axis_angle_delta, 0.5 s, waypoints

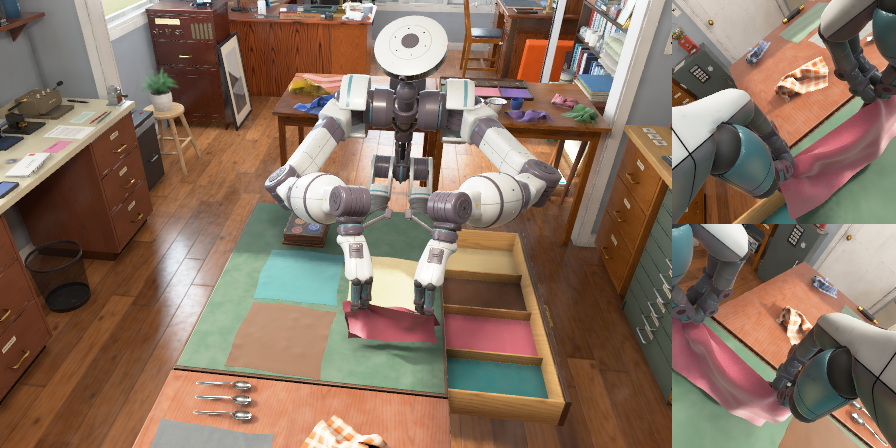R 978 -73 958, 1 0 -100, 98 19 1, 0, tips 20 57 150, 31 68 154, 6 69 153. L 975 87 960, 1 0 -100, -99 17 -1, 0, tips 22 -58 149, 29 -69 154, 6 -66 152. Base. Camera 1984 13 1849, -83 -12 -55, -14 99 0

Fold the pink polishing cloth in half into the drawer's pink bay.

right position: -1.6 3.8 0.0; rotation: -0.96 -0.29 0.03 0.1; thumb: 0.6 2.8 -1.4; index: -0.2 -2.1 -1.0; middle: 0.0 -0.9 -0.5
left position: -1.6 3.8 0.0; rotation: 0.12 0.99 0.07 0.3; thumb: 0.4 -2.5 -1.3; index: 0.0 2.3 -1.0; middle: 0.1 0.8 -0.3
base: 0.0 0.0 0.0
